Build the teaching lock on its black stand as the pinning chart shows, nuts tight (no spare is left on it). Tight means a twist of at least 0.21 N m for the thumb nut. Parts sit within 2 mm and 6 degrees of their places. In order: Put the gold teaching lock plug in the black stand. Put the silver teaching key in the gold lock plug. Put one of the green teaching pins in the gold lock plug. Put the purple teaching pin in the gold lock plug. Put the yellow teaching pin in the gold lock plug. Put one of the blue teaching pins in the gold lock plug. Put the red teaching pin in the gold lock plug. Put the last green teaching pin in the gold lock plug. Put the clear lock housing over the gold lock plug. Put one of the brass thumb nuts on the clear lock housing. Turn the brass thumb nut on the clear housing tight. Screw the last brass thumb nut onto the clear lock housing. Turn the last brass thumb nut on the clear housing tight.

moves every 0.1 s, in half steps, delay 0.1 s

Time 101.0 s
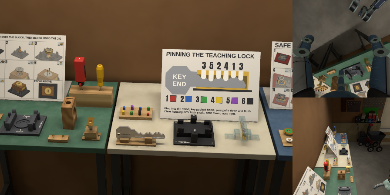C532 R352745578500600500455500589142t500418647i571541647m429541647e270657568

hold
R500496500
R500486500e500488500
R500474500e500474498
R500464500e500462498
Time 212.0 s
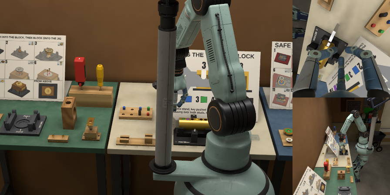C532 R529760657501600499505501600025t500480647i517510647m482510646e553628608

R418502539502500502500
R418504539
R420504540502500500500
R422506542
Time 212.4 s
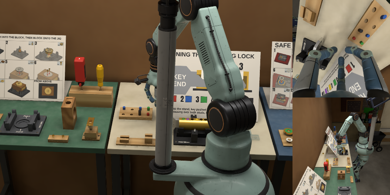C532 R511760665501600499505501600025t500480647i517510647m482510646e544634613

R422510544
R424514546
R426518546
R426524546
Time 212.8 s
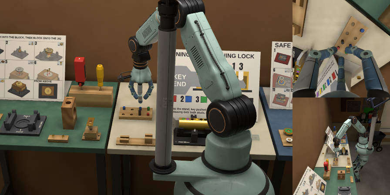C532 R495762675501600500505500600025t500480647i517510647m482510646e534644619

R430534544
R436544540
R455550526
R475552513
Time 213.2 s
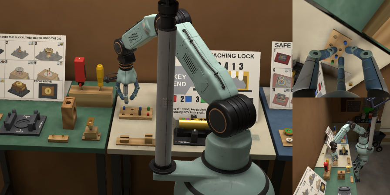C532 R480770684501600499505501600025t500480647i517510647m482510646e525658626

R490546505
R498534502
R502522500
R502514500
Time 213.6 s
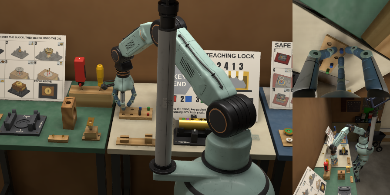C532 R478779685501600500505500600025t500480647i517510647m482510646e521666629

R500510500
hold
R500504500
hold
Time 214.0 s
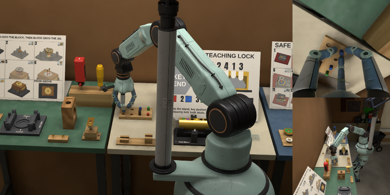C532 R478781685500600500505500600025t500480647i517510647m482510646e521667629

hold
Rt500506500i496498500m505497500
Rm509495500
Ri496497500m506497500
Rt500506500i495497500m504497500
Rm503498500
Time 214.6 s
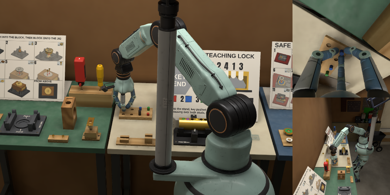C532 R478781685500600500505500600014t500485647i514508647m488507647e521668629

Rt500503499i497499499m503498499
Rt500505497i493496496m508495496
Rt500509494i488493492m513493492
hold
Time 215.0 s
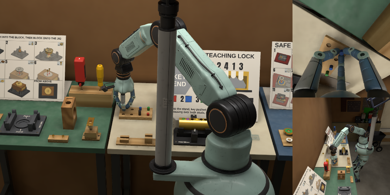C532 R478781685500600500505500600009t500488647i511507647m490506647e521668629

R500500500t500509495i488493493
hold
Rm512493493
R500496500
R500494500
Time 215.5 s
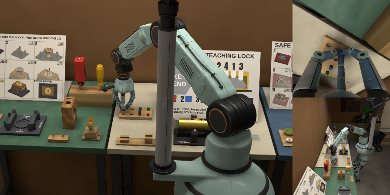C532 R478781685500600500505500600007t500489646i511506646m491505646e521668629

R500494500
R500496500
hold
R500498500
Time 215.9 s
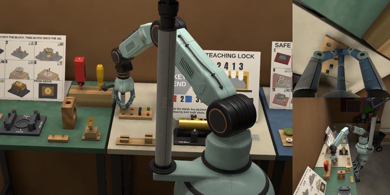C532 R478780685500600500505500600007t500489646i511506646m491505646e521667629

hold
hold
R500494500
R500486500
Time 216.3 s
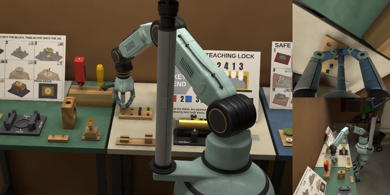C532 R478779685500600500505500600007t500489646i511506646m491505646e521667629

R500478500
R500474500
R502464498i489492493m513494492
R508454494
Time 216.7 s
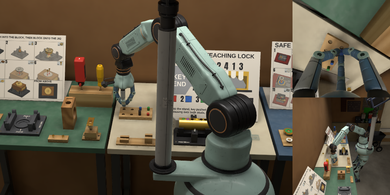C532 R478775685500600500505500600007t500489646i511506646m491505646e522664628

R525448485
R545450474
R558458467
R564470462
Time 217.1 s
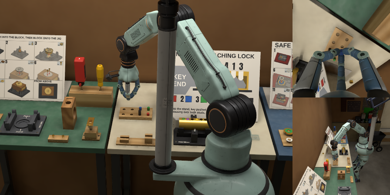C532 R485764681500600501505499600007t500489646i511506646m491505646e527654624

R566476462
R566480462
R568486462
R568490460
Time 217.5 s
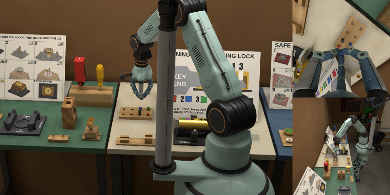C532 R499759673500600501505499600007t500489646i511506646m491505646e536642618

R566494460
R568496458
R568498456
R568500454
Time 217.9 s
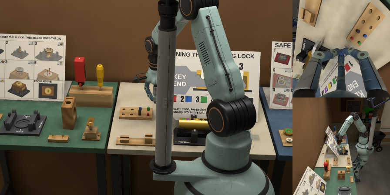C532 R514758664500600501505499600007t500489646i511506646m491505645e544633612

R566500454
R564500456
R566500458
R566500460
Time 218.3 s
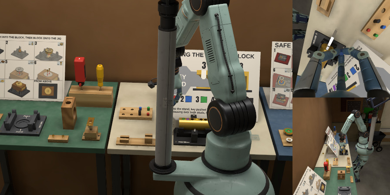C532 R528758654500600501505499600007t500489646i511506646m491505645e551627606

R568500464
R572502468
R563508475
R549514483m512493493
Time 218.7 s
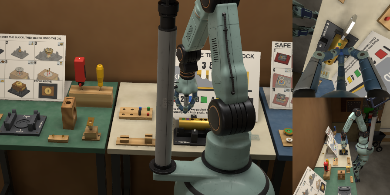C532 R544758646500600500505500600007t500489646i511506646m491505645e558623601

R530516490
R514516497
R506514498
R502508500
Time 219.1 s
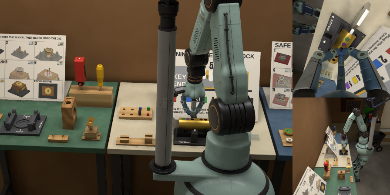C532 R549762644500600500505500600007t500489646i511506646m491505646e561624602

hold
hold
R500502500500500502500
R500504500
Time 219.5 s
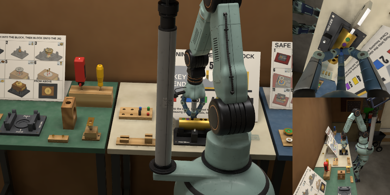C532 R549762644500600500505500600007t500489646i511506646m491505646e561624603

R502504500500500502500
R502504500500500502500
R500506500
R500506500
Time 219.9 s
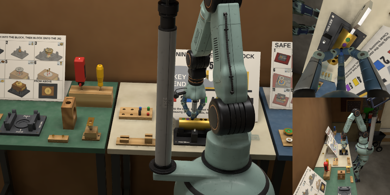C532 R550763644499600500505500600007t500489646i511506646m491505646e561624604

R500506500
R500508500
R500506500
R500506500
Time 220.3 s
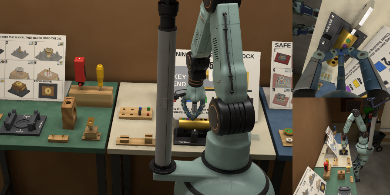C532 R549765644499600500505500600007t500489646i511506646m491505646e561625605

hold
hold
hold
Rt500504498i494496497m506496497
Rt500501500i499500500m501500500
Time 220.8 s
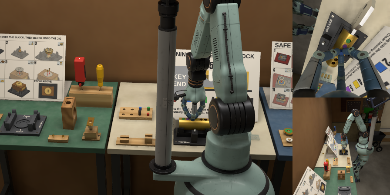C532 R550765644499600500505500600007t500489646i511506646m491505646e561625606

Rt500498500i502501500m498501500
Rt500496500i504502500m497502500
Rt500496499m496502499
Rm497502500
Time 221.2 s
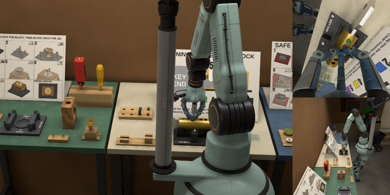C532 R549765644499600500505500600011t500486646i513507646m489506646e561625606

Rt500498500i502501500m496502500
Rt500498501i501501500m497502501
Rt500498501i501501500
hold
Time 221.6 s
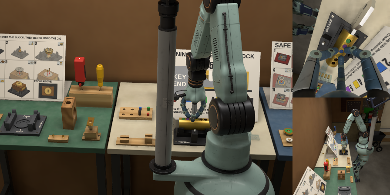C532 R549765644499600500505500600019t500482646i516508646m485508646e561625606

Ri501501500m499501500
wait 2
R494486502
R488476505500504500500
R473474512500510500500
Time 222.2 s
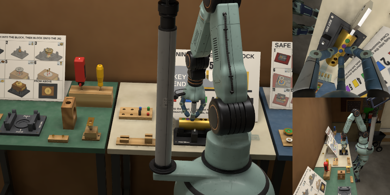C532 R549763645499600500505500600022t500481646i517509646m484509646e561625605

R455476520500516498500
R436486530500520498500
R424496536500524500500
R418500539500526500500
